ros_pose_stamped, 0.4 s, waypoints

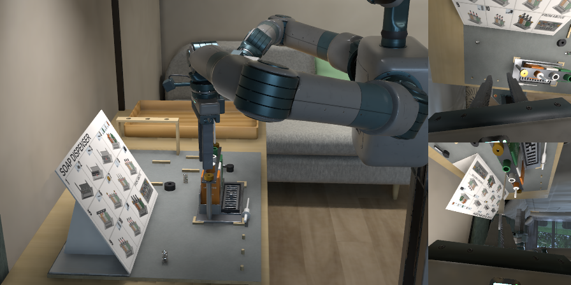R 518 -65 1151, 46 78 -42, -86 51 0, 7. L 523 200 1068, 0 0 -100, 25 -97 0, 40. Base. Camera 406 1586 1661, 6 -93 -37, -100 -7 -1
right_pose: {position: {x: 0.5182, y: -0.0645, z: 1.1515}, orientation: {x: -0.418, y: 0.732, z: 0.269, w: 0.466}}
right_gripper: {position: 0.0066}
left_pose: {position: {x: 0.5226, y: 0.1997, z: 1.0681}, orientation: {x: -0.992, y: -0.126, z: 0.001, w: 0.001}}
left_gripper: {position: 0.0396}
base: {forward: 0.0000, left: 0.0000, turn_left: 0.000}

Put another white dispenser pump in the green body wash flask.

right_pose: {position: {x: 0.5171, y: -0.0631, z: 1.0697}, orientation: {x: -0.419, y: 0.732, z: 0.268, w: 0.466}}
right_gripper: {position: 0.0004}
left_pose: {position: {x: 0.5226, y: 0.1998, z: 1.0681}, orientation: {x: -0.992, y: -0.126, z: 0.001, w: 0.001}}
base: {forward: 0.0000, left: -0.0001, turn_left: 0.000}
